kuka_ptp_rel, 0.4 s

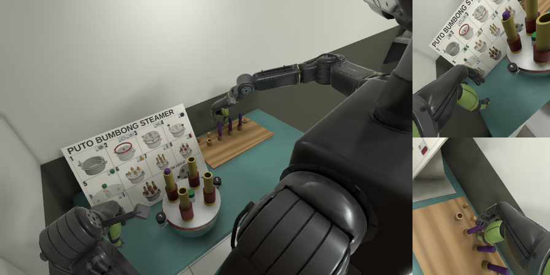R joints 82 46 -95 88 67 -45 28, 585 -192 925, -1 0 -100, 91 40 -1, 12, tips 15 33 125, 24 59 126, 6 59 126, -10 40 66, -21 39 59. L joints 8 25 33 126 49 -111 -22, 369 368 972, 0 0 -100, -93 36 0, 41, tips 15 -19 124, 23 -75 125, 6 -75 125, -10 -40 66, -22 -39 60. Torso joints 460. Base. Camera 11 356 1470, 61 -49 -62, -66 -75 -6

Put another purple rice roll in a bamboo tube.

R: GRIP(0.0)
R: SET_thumb({thumb_x 1.1, thumb_y 6.6, thumb_z -2.9})
R: SET_index({index_x -1.0, index_y -5.0, index_z -2.0})
R: SET_middle({middle_x 0.0, middle_y -5.6, middle_z -2.9})
R: SET_ring({ring_x 0.0, ring_y 0.7, ring_z -3.7})
R: SET_little({little_x -0.2, little_y 0.1, little_z -2.0})
L: GRIP(40.8)
